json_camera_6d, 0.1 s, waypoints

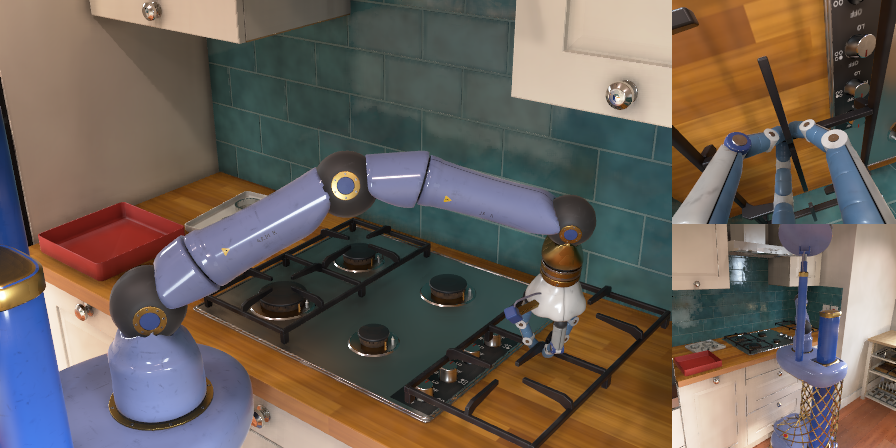R 338 198 1415, 1 81 58, -6 -58 81, 6, tips 0 -5 145, 12 6 147, -13 7 146. Base. Camera 882, -3 -91 -42
{"arm": {"position": [0.338, 0.198, 1.415], "rotation": [-0.998, 0.043, -0.040, -0.057, -0.584, 0.810], "gripper": 0.006, "thumb": [0.000, -0.005, 0.145], "index": [0.012, 0.006, 0.147], "middle": [-0.013, 0.007, 0.146]}, "base": [0.000, 0.000, 0.000]}

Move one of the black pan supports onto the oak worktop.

{"arm": {"position": [0.359, 0.215, 1.401], "rotation": [-0.997, 0.056, -0.050, -0.073, -0.585, 0.808], "gripper": 0.030, "thumb": [0.000, 0.018, 0.129], "index": [-0.023, -0.012, 0.116], "middle": [0.022, -0.012, 0.116]}, "base": [0.000, 0.000, 0.000]}
